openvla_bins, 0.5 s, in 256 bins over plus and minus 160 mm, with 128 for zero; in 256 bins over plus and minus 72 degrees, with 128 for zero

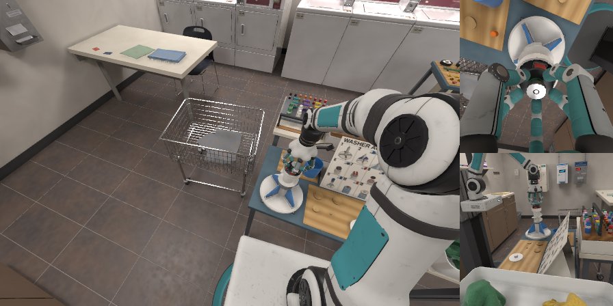R 279 49 780, 0 62 79, -84 43 -34, 42, tips 0 -29 147, 28 -9 146, 17 23 146, -17 24 147, -28 -9 147. Base. Camera 1644, 0 -62 -79

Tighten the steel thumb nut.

128 128 128 128 95 86 20 128 134 127 121 130 127 124 122 128 132 122 127 134 130 127 128 128 128
